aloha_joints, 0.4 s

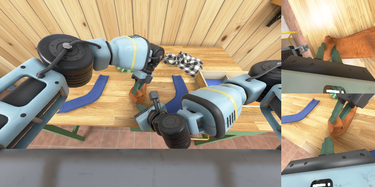R joints 115 25 -109 141 -163 80 93, 398 6 859, 65 45 -62, 57 -82 1, 0. L joints 125 -9 -118 51 -61 105 102, 499 26 838, -41 40 -82, 59 -57 -57, 23. Torso joints 354. Base. Head 0 55. Camera 204 0 1244, 57 0 -82, 0 -100 0
[2.188, -0.163, -2.054, 0.898, -1.059, 1.841, 1.776, 0.20, 2.010, 0.431, -1.896, 2.467, -2.837, 1.398, 1.622, 0.00, 0.354, 0.000, 0.000, 0.000, 0.001, 0.960]

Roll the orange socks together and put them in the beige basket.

[2.237, -0.090, -2.019, 1.033, -1.076, 1.702, 1.866, 0.27, 2.009, 0.432, -1.896, 2.467, -2.837, 1.398, 1.622, 0.00, 0.354, 0.000, 0.000, 0.000, 0.001, 0.960]
